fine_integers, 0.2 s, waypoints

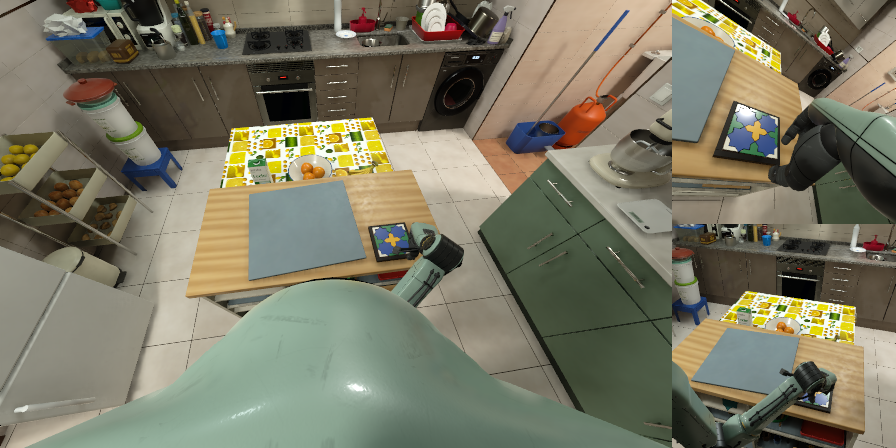R 453 -271 139, 1 -1 -100, 97 -25 1, 27, tips 19 24 149, 20 88 150, 8 53 90, -14 49 80. Camera 99 -1 847, 54 -1 -84, -2 -100 0
45305,-27088,13892,24774,19108,117,2692,1929,2437,14897,1999,8790,15022,777,5288,8993,-1380,4852,7997

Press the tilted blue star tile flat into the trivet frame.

43450,-26362,14273,24840,19197,56,4090,1929,1344,14900,1898,9891,15023,772,5277,8992,-1383,4850,8006
